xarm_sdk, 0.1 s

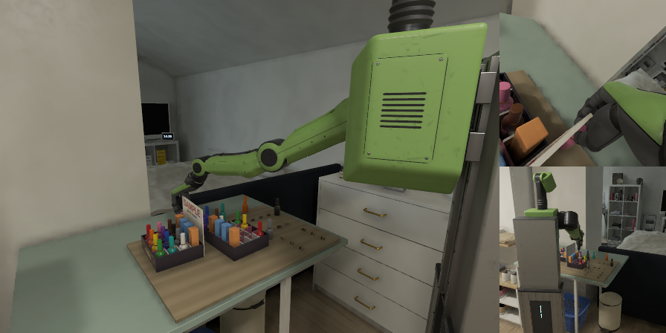R 747 -164 907, 0 0 -100, 100 -2 0, 7, tips 15 37 124, 24 58 125, 7 58 125, -10 40 63. Base. Camera 41 558 1310, 48 -85 -22, -87 -49 0
arm.set_servo_cartesian([747.1, -163.8, 906.6, -179.9, 0.1, 89.0])
arm.set_gripper_position(59)
arm.move_thumb(15.2, 36.5, 123.7)
arm.move_index(23.7, 57.9, 125.2)
arm.move_middle(6.5, 58.5, 124.9)
arm.move_ring(-9.9, 40.2, 63.0)
base.move(0.0, 0.0, 0.0)

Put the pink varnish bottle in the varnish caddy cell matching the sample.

arm.set_servo_cartesian([746.9, -163.1, 913.5, -181.0, -0.1, 89.0])
arm.set_gripper_position(0)
arm.move_thumb(16.2, 45.5, 120.7)
arm.move_index(22.7, 52.0, 123.4)
arm.move_middle(6.4, 53.8, 122.7)
arm.move_ring(-9.9, 40.2, 60.8)
